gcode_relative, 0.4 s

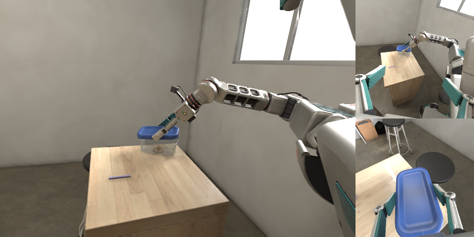R 694 -491 96, 67 9 -74, 29 -94 15, 97. L 409 19 420, 25 -83 -50, -96 -27 -2, 144. Camera 339 196 355, 36 -90 -25, -91 -40 10

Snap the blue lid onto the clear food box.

T1 G91 G1 X-0.3 Y0.2 Z-9.2 A0.3 B-0.4 C0.0 S86.1
